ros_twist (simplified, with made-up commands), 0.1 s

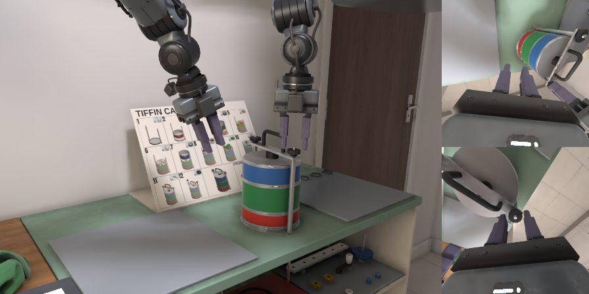R 223 34 221, 0 0 -100, -78 -63 0, 36. L 322 190 223, -5 -37 -93, -13 -92 37, 24. Base. Camera -370 693 414, 78 -59 -23, -60 -80 1

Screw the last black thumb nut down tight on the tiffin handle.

right_twist: {linear: {x: 0.000, y: 0.000, z: 0.000}, angular: {x: 0.00, y: -0.01, z: 1.85}}
right_gripper: {position: 0.036}
left_twist: {linear: {x: 0.000, y: 0.000, z: 0.000}, angular: {x: 0.00, y: 0.00, z: 0.00}}
left_gripper: {position: 0.024}
cmd_vel: {linear: {x: 0.000, y: 0.000}, angular: {z: 0.00}}
